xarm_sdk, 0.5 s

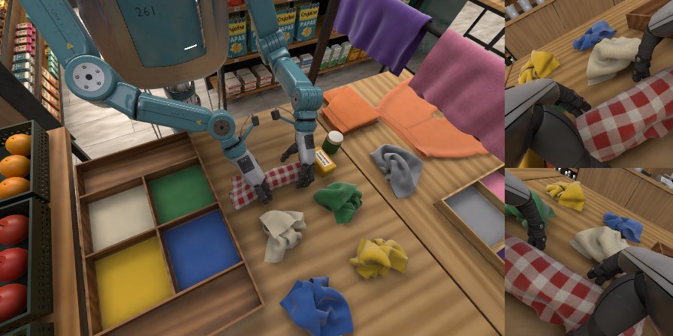R 547 101 776, 0 29 -96, 100 -1 0, 94, tips 15 -8 124, 21 101 126, 4 102 126. L 549 211 775, 0 -29 -96, -100 0 -1, 89, tips 15 6 124, 21 -99 126, 4 -99 125. Base. Camera 822 -80 1379, -47 26 -85, 42 91 4
right.set_servo_cartesian([546.8, 100.9, 776.2, -180.0, -16.8, 89.4])
right.set_gripper_position(832)
right.move_thumb(14.9, -7.7, 124.3)
right.move_index(21.3, 101.1, 125.7)
right.move_middle(3.7, 101.5, 125.8)
left.set_servo_cartesian([548.7, 211.1, 775.2, -179.7, -16.9, -90.2])
left.set_gripper_position(791)
left.move_thumb(15.2, 5.6, 124.2)
left.move_index(21.2, -99.1, 125.6)
left.move_middle(3.6, -98.6, 125.3)
base.move(0.0, 0.0, 0.0)

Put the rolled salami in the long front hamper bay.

right.set_servo_cartesian([546.9, 100.9, 776.1, -180.0, -16.8, 89.3])
right.set_gripper_position(667)
right.move_thumb(15.2, 2.3, 124.5)
right.move_index(21.3, 90.9, 125.2)
right.move_middle(3.7, 93.4, 125.0)
left.set_servo_cartesian([548.8, 211.1, 775.4, -179.8, -16.8, -90.0])
left.set_gripper_position(616)
left.move_thumb(15.5, -6.3, 124.3)
left.move_index(21.1, -91.5, 125.7)
left.move_middle(3.7, -88.8, 125.2)
base.move(0.0, 0.1, 0.0)
